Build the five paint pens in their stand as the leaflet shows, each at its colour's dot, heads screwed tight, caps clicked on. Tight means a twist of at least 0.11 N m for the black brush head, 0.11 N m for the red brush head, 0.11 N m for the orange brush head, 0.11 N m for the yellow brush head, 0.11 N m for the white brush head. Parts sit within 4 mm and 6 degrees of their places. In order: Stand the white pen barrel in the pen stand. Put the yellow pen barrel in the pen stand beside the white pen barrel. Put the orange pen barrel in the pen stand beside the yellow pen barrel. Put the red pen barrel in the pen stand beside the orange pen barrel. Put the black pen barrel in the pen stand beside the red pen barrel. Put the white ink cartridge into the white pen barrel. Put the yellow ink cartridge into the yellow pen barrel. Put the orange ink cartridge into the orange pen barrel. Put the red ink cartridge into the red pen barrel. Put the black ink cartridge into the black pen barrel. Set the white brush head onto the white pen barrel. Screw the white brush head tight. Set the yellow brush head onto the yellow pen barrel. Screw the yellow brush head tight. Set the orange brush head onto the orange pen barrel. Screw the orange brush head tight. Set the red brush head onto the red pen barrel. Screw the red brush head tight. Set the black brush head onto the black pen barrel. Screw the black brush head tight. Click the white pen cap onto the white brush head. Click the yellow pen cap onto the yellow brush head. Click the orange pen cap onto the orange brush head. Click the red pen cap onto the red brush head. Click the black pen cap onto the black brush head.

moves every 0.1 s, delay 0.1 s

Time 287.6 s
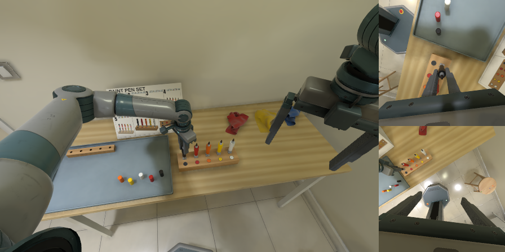C548 R569583304500600499586500450128e649533286 L497673364500600500467500595023e418578344

L499499498500578501500
L499499498500578501500e508486506
L499499498500577501500
L499499498499577501500
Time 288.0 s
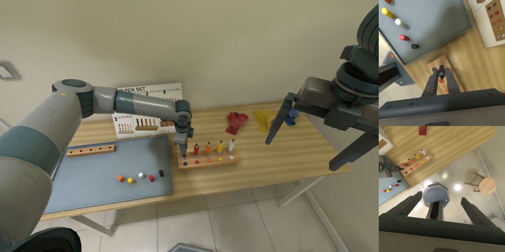C548 R569583304500600499586500450128e649533286 L497672364500600501540499591023e419574346

L499499499500577501500
L499500499500578501500e507488504
L498500499500578501500
L498499499500578501500
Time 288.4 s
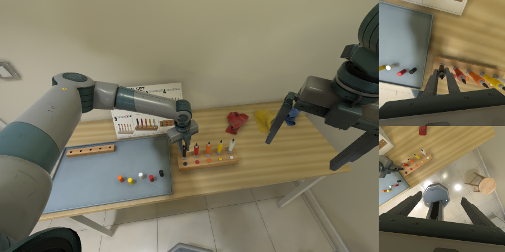C548 R569582304500600500586500450128e649533286 L497672364500600501595500530023e421570347

L498499499500577501500
L498499500500577501500e509489504
L498500500500576501500
L498500500500568500500
